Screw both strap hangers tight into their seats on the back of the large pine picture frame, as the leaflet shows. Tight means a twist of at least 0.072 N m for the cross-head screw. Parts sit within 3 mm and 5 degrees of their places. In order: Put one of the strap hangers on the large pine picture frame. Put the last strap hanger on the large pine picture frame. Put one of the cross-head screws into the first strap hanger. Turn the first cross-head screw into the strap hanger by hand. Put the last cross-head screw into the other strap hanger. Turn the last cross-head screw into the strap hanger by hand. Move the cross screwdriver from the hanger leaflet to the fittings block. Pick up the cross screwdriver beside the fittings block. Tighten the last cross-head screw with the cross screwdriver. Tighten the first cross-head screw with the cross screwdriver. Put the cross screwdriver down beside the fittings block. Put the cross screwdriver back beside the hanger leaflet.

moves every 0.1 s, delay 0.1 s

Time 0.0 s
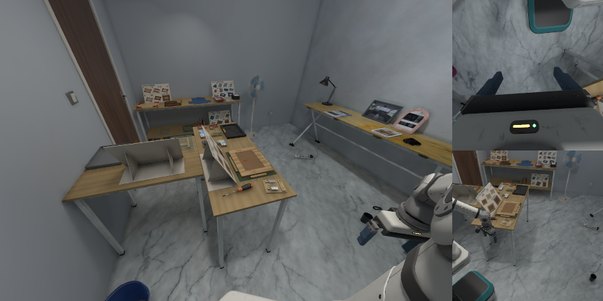C533 R621622307500600500401500516110e554520260

hold
B501500497
B503500489
B506500477
B509500463
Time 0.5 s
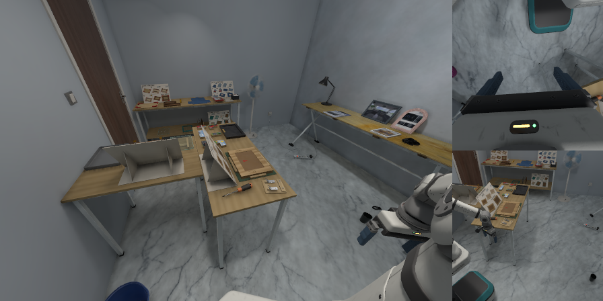C533 R621622307500600500401500516110e554520260

R501500500 B512500449
B514499435
B517499422
B519498410
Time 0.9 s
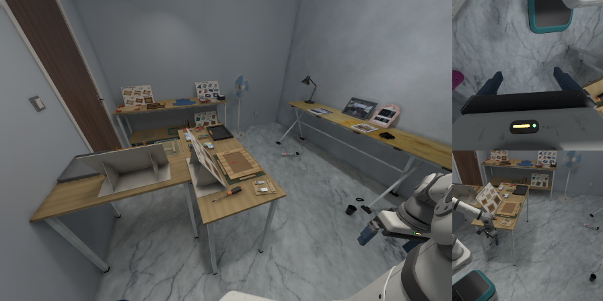C533 R621622307500600500401500516110e554520260

R501501499 B521498401
B522498393
R501500499500501500500 B523497387
R501500501 B522497382
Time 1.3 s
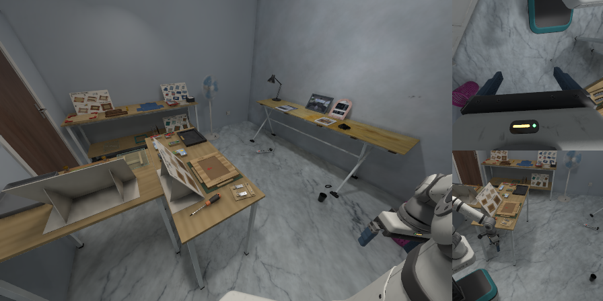C533 R621622307500600500401500517110e553520260

B523495381
B524493385
B523493393
B518496401
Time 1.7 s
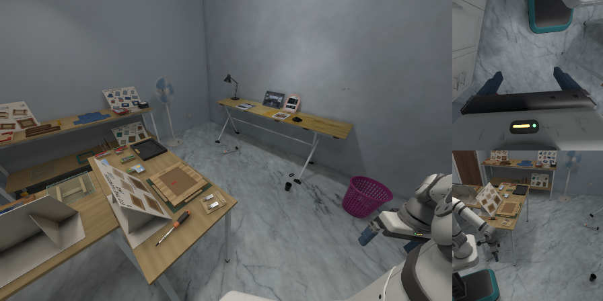C534 R621623306499600500401499517110e552520259

B520492412
B521489436
R504504505 B514496457
B509495462
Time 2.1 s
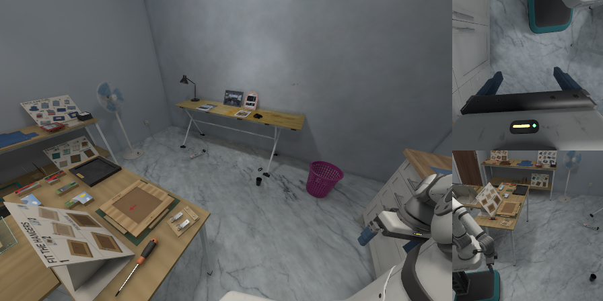C533 R621622307500600500401500517110e554520260

R500499499500499500500 B506492472
R504502502 B502493476
B500493484
R497499499 B500492491
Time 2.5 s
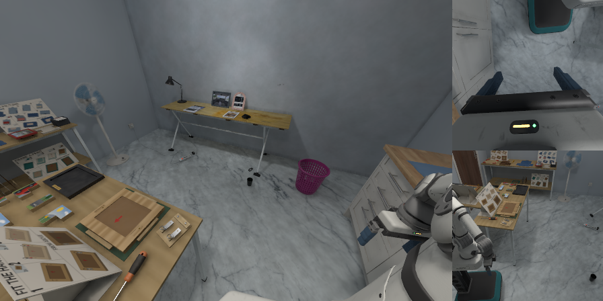C533 R621622307500600500401500516110e554520261

B503492495
B507492498
B512492501
R501500501 B516492505
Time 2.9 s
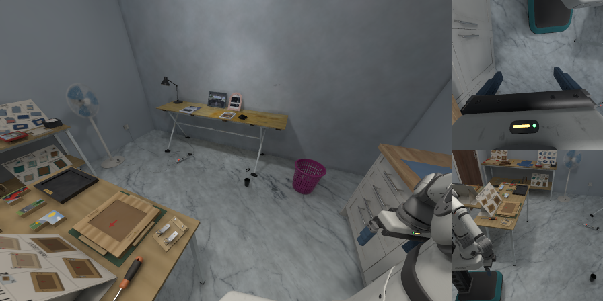C533 R621622307500600500401500516110e554520261

B520493509
B524493511
B528494513
B533494516
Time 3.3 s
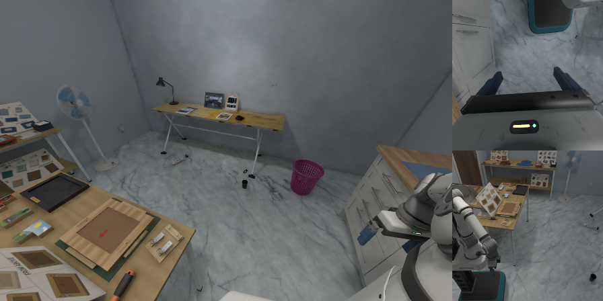C533 R621622307500600500401500516110e554520261

B536495517
B539496517
B543496517
B546497517
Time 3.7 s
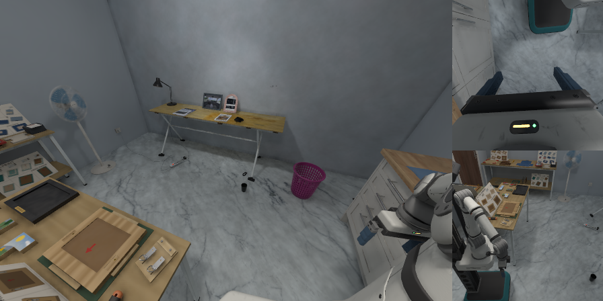C533 R621622307500600500401500516110e554520261

B549498517
B551498517
B553499517
B555500517
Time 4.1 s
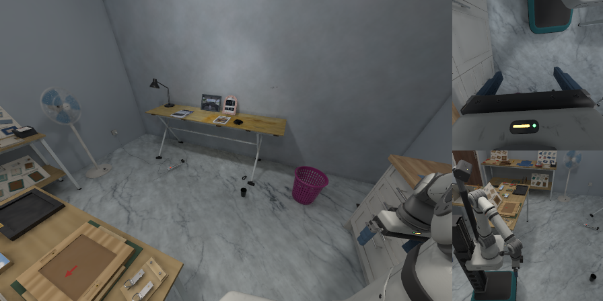C533 R621622307500600500401500516110e554520260

B557500516
B558501516
B559502516
B560502516
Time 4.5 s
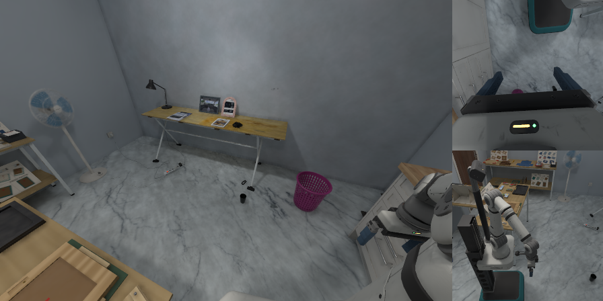C533 R621622307500600500401500516110e554520260

B561503513
B561503512
B560504510
B559504508
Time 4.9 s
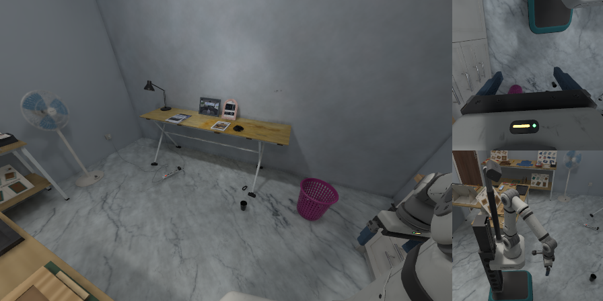C533 R621622307500600500401500516110e554520260

B558504505
B557504502
B555504499
B553503497
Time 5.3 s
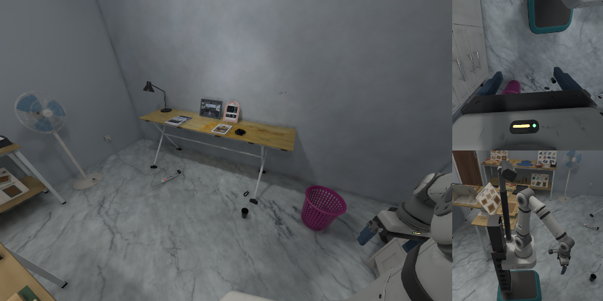C533 R621622307500600500401500516110e554520260

B551503494
B549503494
B546503494
B543503493
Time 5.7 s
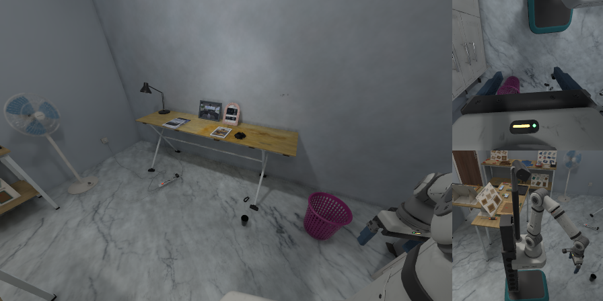C534 R621622307500600500401500516110e554520260

B539502492
B536502491
B533502490
B529502490
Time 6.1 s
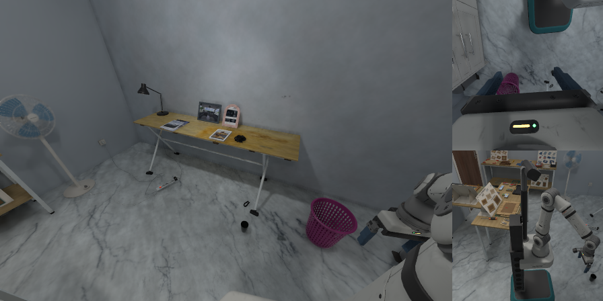C533 R621622307500600500401500516110e554520260

B525502490
B521502490
B517502490
B512502490
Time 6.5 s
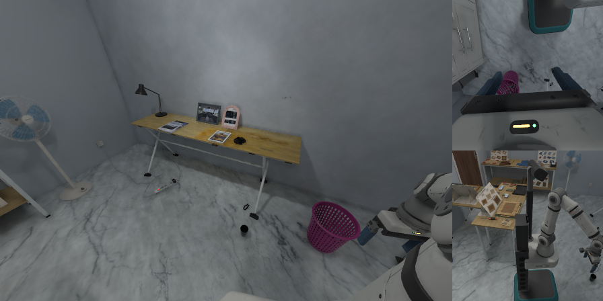C533 R621622307500600500401500516110e554520260

B508502490
hold
B503501495
B506501502
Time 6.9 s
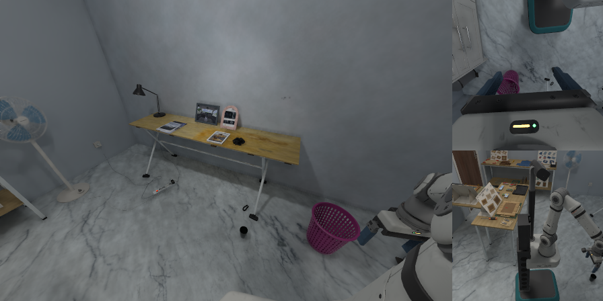C533 R621622307500600500401500516110e554520261

B510501510
B515501521
B519501531
R499500501 B523501538
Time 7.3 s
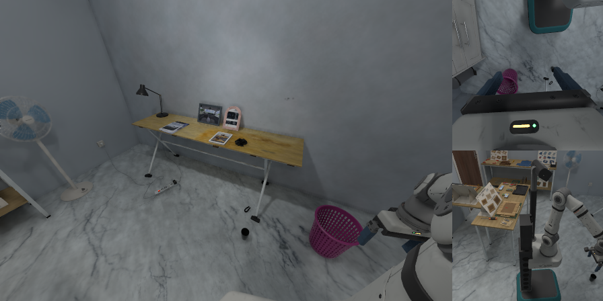C533 R621622307500600500401500516110e554520261

B527502545
B532502552
B536502558
B540502563
